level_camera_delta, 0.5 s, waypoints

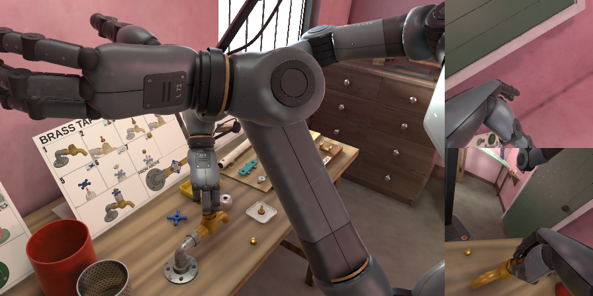R -26 584 643, 0 100 0, 8 0 -100, 11, tips 18 36 123, 25 62 124, 6 65 124, -13 42 56. L -156 95 333, -86 -17 49, 49 2 87, 96, tips 17 13 122, 29 -106 123, 6 -107 125, -18 -107 121. Base. Camera 721, 0 55 84, 100 0 0

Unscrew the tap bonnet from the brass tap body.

R497500497500383500499t500499500i500501500m500501500r500500500 L499501498500500500500 B500500500
